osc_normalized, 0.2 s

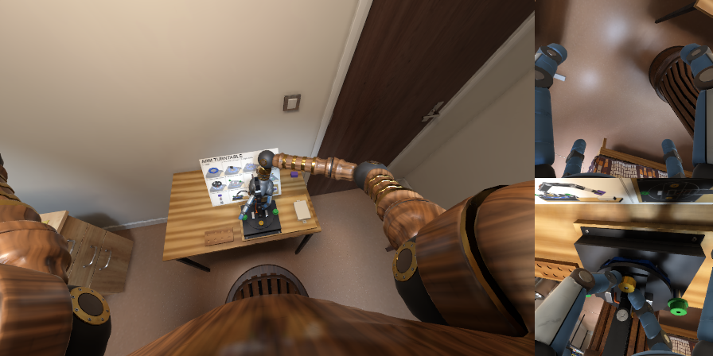R 518 -12 102, -34 22 -91, -66 -74 7, 21, tips 0 -18 180, 146 0 158, -1 23 180, -146 0 158. L 0 673 421, 0 -1 -100, 95 -32 1, 195, tips 0 110 179, 110 0 179, 0 -110 179, -110 0 179. Base. Camera 106 -6 987, 54 -7 -84, -13 -99 0

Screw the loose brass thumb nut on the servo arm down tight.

[0.000, 0.000, 0.000, 0.000, 0.000, 0.000, 0.98, 0.000, 0.083, -0.060, -0.035, 0.000, 0.028, 0.000, -0.160, -0.097, 0.039, 0.000, 0.028, 0.000, 0.000, 0.000, 0.000, 0.000, 0.000, -1.00, 0.000, 0.000, 0.000, 0.000, 0.000, 0.000, 0.000, 0.000, 0.000, 0.000, 0.000, 0.000, 0.000, 0.000, 0.000]
